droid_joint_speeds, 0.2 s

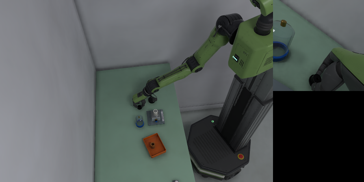R joints 13 14 64 -43 23, 545 -316 20, 0 0 -100, 92 -38 0, 10, tips 15 28 124, 15 63 126, 6 44 72, -10 41 64. Torso joints 854. Camera 883 552 1478, -21 -55 -81, -89 45 -7

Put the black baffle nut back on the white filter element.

[-0.07, 0.03, 0.33, -0.27, 0.06, 1.00, 0.000, 0.000, 0.000, 0.001, -0.008, -0.001, 0.000, 0.001, -0.009, 0.000, 0.000, -0.009, 0.000]
